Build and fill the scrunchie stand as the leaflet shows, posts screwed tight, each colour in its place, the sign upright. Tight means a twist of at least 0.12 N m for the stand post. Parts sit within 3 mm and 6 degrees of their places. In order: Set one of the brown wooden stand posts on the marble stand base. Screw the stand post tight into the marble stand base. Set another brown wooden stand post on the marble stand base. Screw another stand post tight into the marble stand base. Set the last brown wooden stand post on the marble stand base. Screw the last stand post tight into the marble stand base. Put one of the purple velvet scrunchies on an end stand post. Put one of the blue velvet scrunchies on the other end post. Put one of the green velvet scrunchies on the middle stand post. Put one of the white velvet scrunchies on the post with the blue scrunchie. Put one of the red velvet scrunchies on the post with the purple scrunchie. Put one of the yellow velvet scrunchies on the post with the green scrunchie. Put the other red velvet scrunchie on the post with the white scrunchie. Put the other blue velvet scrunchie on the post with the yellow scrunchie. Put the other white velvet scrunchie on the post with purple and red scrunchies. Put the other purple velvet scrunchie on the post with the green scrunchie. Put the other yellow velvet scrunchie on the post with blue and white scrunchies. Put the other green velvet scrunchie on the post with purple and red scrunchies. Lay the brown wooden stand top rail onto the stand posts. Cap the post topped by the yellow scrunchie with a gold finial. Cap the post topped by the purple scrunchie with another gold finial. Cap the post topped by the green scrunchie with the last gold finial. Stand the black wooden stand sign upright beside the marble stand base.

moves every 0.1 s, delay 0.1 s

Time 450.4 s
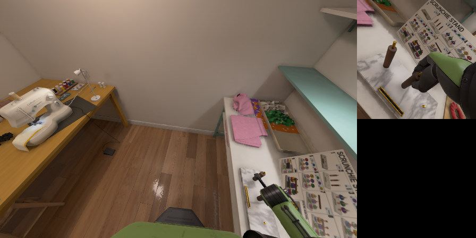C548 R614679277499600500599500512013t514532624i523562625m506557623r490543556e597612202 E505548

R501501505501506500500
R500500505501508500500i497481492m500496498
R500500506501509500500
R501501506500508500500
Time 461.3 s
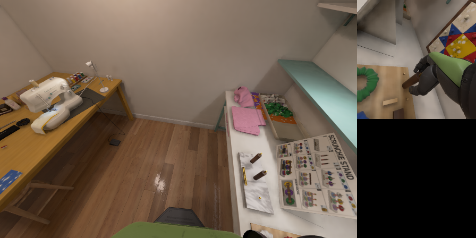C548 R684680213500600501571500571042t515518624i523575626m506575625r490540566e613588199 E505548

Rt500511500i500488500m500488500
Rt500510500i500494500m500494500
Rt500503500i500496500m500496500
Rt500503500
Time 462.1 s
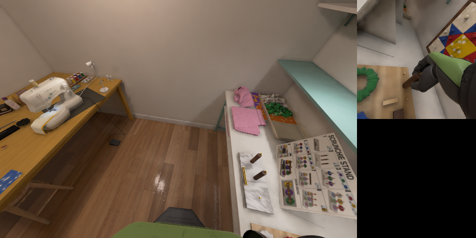C548 R684680213500600501571500571016t515531624i524563625m507562625r490540563e613588199 E505548

Rt501515495i498490497m499492497r500500497
Rt501514496m499493498
Rt501514496i499491498r500500497
R500499500t501513497m500494498r500501497
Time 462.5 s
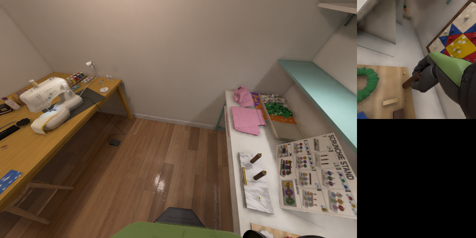C548 R684680213500600501571500571016t515531624i524562625m506561625r490540560e613588199 E505548

R500494500t501512497i499492498m500495498e500494500
R500487500t501510497i499493498m500496498r500501498e500488500
R499485500t501508498i499495498m500497499r500501498e500486500
R499490500t501506499i499496499m500498500
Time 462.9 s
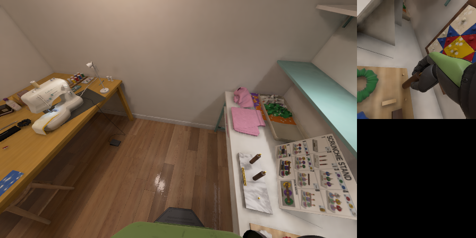C548 R684680213500600501571500571017t515530624i524562626m506561625r490542557e613588199 E505548

Rt501505499m500499500r500501500
Rr500500501
Rt501504499i499496499r500500502
Rt501503499i499497499m500499499r500499502
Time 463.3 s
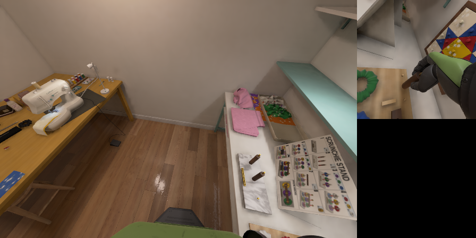C548 R684680213499600501571500571018t515529624i524562626m506561626r490542558e613588199 E505548

Rr500499503
R499496500t500503499r500499503e500497500
R499490500t501506499e500490500
R499482500t501510498i499495499m500498500r500500499e500482500
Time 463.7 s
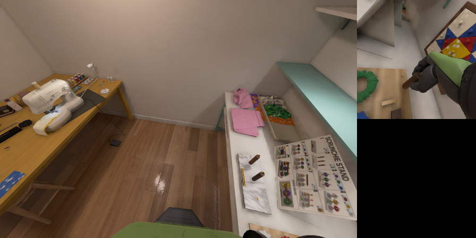C548 R684680213500600501571500571018t515528624i524562626m506561625r490541561e613588199 E505548

R499476500t501512497i499494498m500497499r500501497e500477500
R499475501t501510497m500496499e500476500
R499479500t501509498i499493498r500501497e500480500
R499487500t501507498
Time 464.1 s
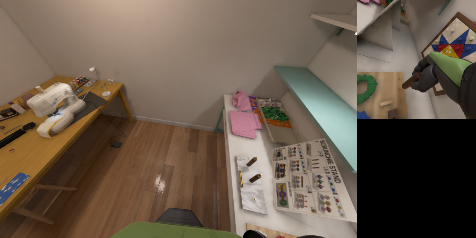C548 R684680213500600501571500571017t515530624i524563626m506561625r490542558e613588199 E505548

Rm500497499
Rt501507498i499495498m500498499
Rt501507499i499495499r500500501
Rt501506499i499496499
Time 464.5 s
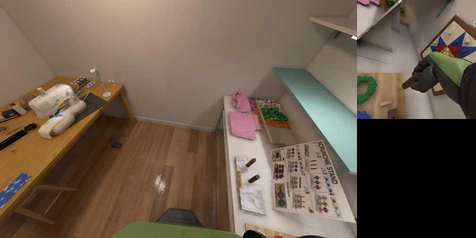C548 R684680213500600501571500571018t515529624i524562625m506561625r490542557e613588199 E505548

Rt501508498i499495499
R499500501500499500500t500507498
R497500502500498500500t500506499i500496499m500499500r500500501
R494501503499495501500t500505499
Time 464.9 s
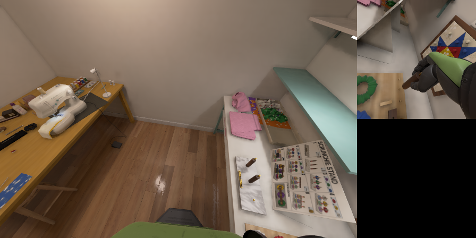C548 R684680213500600501570500572018t515529624i524562626m506561625r490542558e613588199 E505548

R490501505499491501500r500499502
R486502507499488502500t501504499
R484502508498486502500t501503499i499497499r500499502
R483501509498485502500r500499502
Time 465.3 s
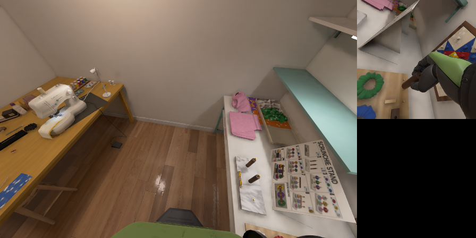C548 R678681216498600498558503582018t515529624i524562626m506561626r490541560e614586198 E505548

R482501509499485502500
R481501509499485502500t501505499r500500502
R480501509499485501500t501507499i499496499r500501500
R480500510500485501500t501508498m500498499r500501499
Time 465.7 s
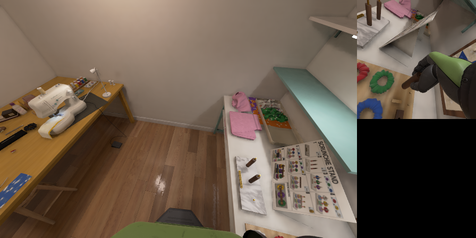C548 R670682219496600496538505592018t515529624i524562626m506561626r490541562e615583197 E505548

R480499511501485502500r500501498
R480499512501485502500t501506499
R479500512500485501500t500505499
R478500512501485501500
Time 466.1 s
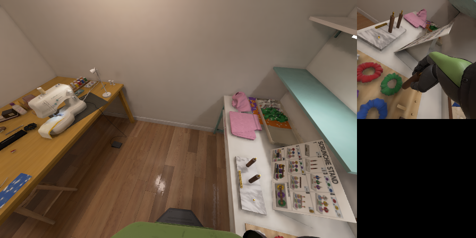C548 R662682224495600495516505599018t515529624i524563626m506561625r490542560e616580197 E505548

R477499513501485501500m500499500
R476499516502485502500t501505499
R474499517502485501500r500499500
R473500519502486501500t501504499i500497499r500499501
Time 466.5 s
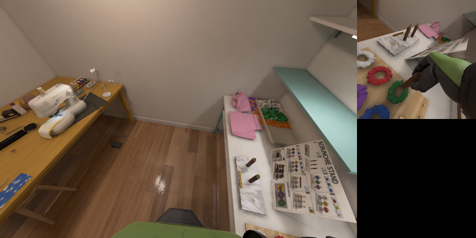C548 R652682230495600497494503600018t515529624i524562626m506562626r490542560e617577198 E505548

R471500523502486501500
R469500527502487501500t500503499r500500501
R469500531501489501500r500500501
R471500533500492500500t500505499i499496499
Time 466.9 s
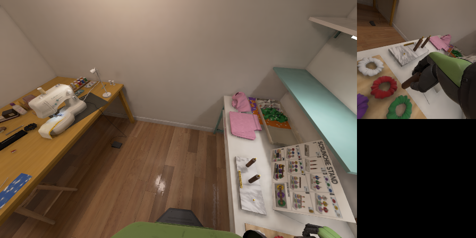C548 R639683241494600498475501597018t515528624i524562626m506561626r490541561e620574201 E505548

R473500535500496499500t501507499m500498499
R474500537500500499500t501508499r500500499
R474500537500503498500t501507499r500501498
R473500536500507498500t501505499
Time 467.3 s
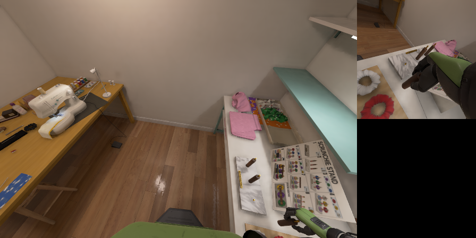C548 R628683256497600497474502596018t515529625i524563626m506561626r490541561e622571205 E505548

R474498535501511498500t501504499m500499499r500500499
R476496533502513498500t500503499i499497499r500499501
R478496528503514498500t500503499r500499502
R481497522503514499500t500503499
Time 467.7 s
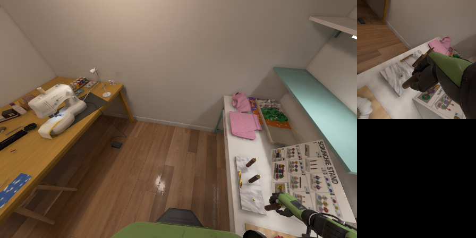C548 R618682270499600499491500600018t515529625i524562626m506561625r490541561e621574205 E505548

R484497518503514500500t501506499
R488497514503511500500t501508498i500496499m500498500
R492498509502507500500t501510498i500495499r500501498
R495498505501504500500t501509498m500497499r500500497
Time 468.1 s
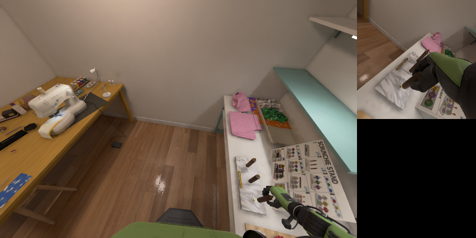C548 R613680276500600503507497600018t515530624i524563626m506562626r490541561e618579202 E505548

Rt501507499
Rt500505499m500497499r500501498
Rt500504499i499496499m500499500r500501500
Rt500503499i499497499r500500501
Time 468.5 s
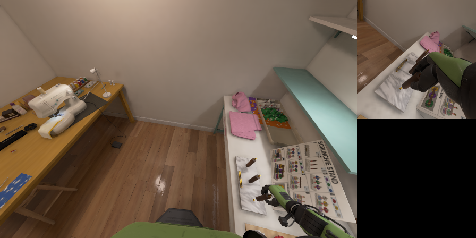C548 R612680277500600503509497600018t515529625i524562626m506561626r490542558e618580202 E505548

Rt501503499r500499503
Rt501503499i499498499r500499503
Rt501503499r500499503
R500499501
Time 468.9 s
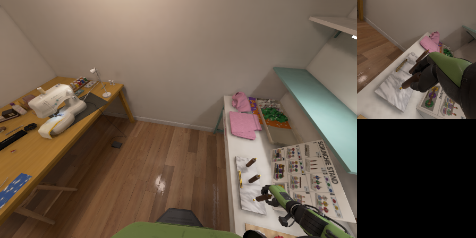C548 R612680277500600503509497600019t515528624i524562626m506561626r490541562e618580202 E505548

Rt501506499i500497499m500498499
R500498502t501509498i499495499r500501499
Rt501510498m500497499r500501497
hold
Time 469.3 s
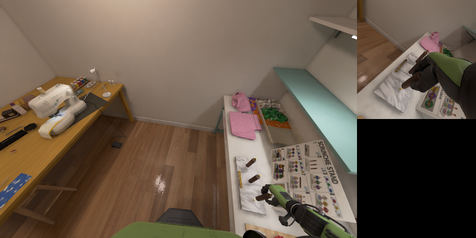C548 R612680278500600503509497600018t516530624i524563626m506561626r490541561e618579202 E505548

Rt500507499r500500497
Rt500506499r500501498
Rt500504499i500496499m500498499
Rt500504499m500499499r500500501
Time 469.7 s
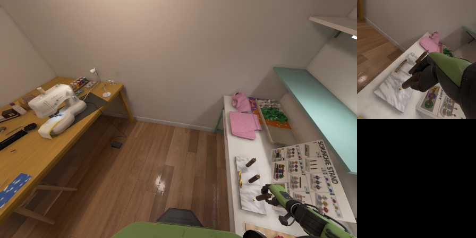C548 R612680278500600503509497600018t515529625i524562626m506561626r490542558e618579202 E505548

R500502500t500503499i500497499r500499502
R500508500t500503499r500499503e500509499
R500516500i499498499m500499500r500499503e500516500
R500521500t501504499e500522500
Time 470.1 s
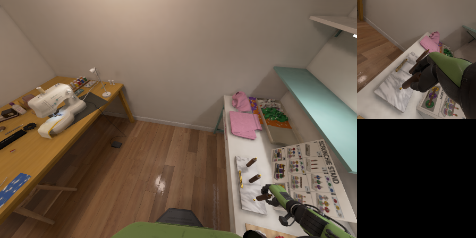C548 R612680277500600503509497600019t515528624i524562626m506561625r490541561e618579202 E505548

R500521501t501507498i499497499m500498499e500521501
R499515501t501509498i499495499m500497499r500501499e501515501
Rr500501497
Rt501510498i499494499m500496499
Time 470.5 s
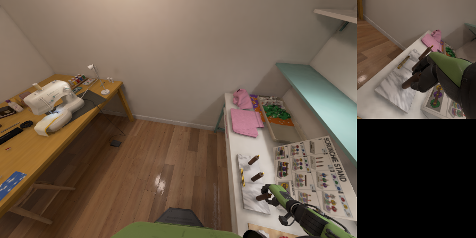C548 R612680278500600503509497600018t515530624i524563626m506561625r490541561e618579202 E505548

Rt501509498r500500497
Rt501507498m500497498r500501497
Rt501506499i499495499m500498499r500501498
Rt500504499i500496499m500499499r499500500
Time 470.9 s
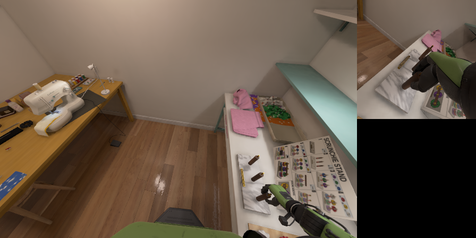C548 R612680278500600503509497600018t515529624i524562626m507561625r490542557e618579202 E505548

R500500500i500497499r500499502
R501500500t500503499r500499503
Rm500499500r500499503
R500500501r500499503
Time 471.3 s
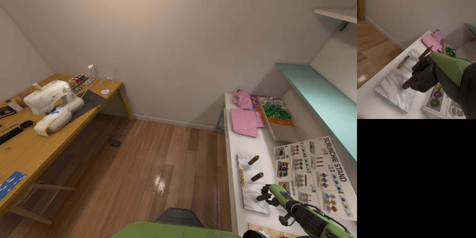C548 R612680277500600503509497600018t515528624i524562626m507561625r490541560e618579202 E505548

Rt501505499
Rt501507499i499497499
Rm500498499r500501499
Rt501505499
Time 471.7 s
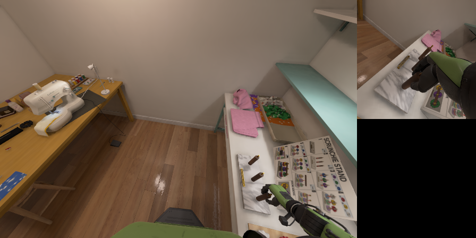C548 R612680278500600503509497600018t515529624i524563626m507562626r490541562e618579202 E505548

R499502500
R500506500t501504499m500499500e500506500
R500508500t501503499r500500501e500509500
R500506500t501504499
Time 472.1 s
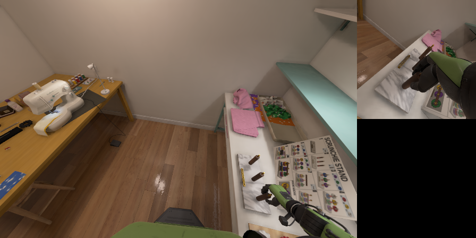C548 R612680277500600503509497600018t516529624i524562626m507562626r490542561e618579202 E505548

hold
R500500500t500505499
Ri499495499m500498499
Rr500500499
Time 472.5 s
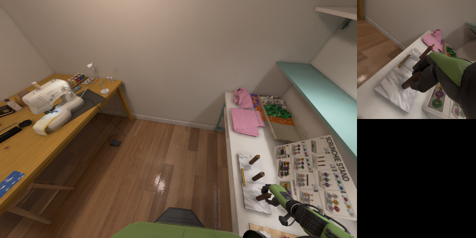C548 R612680278500600503509497600018t516529624i524563626m507562626r490541562e619579202 E505548

hold
Rt501504499
R500499499
R500499499499503500500t500503499
R500499499498506500500i499496498r500500501
R500500499498511500500
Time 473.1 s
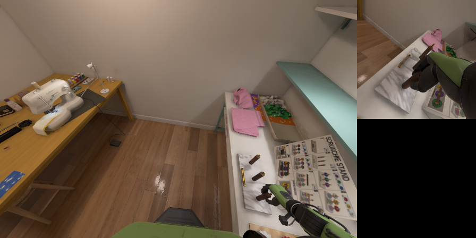C548 R612680278500600502512498599018t516529624i524563626m507562626r490541561e619579202 E505548

R500500500499516500500t501504499i499495498
R500500500499519500500t501507498i499493498m499496498r500500499
R500500499500519500500t502512498i499492498m499494498r500500497
R500500500500519500500t502513497i499491498
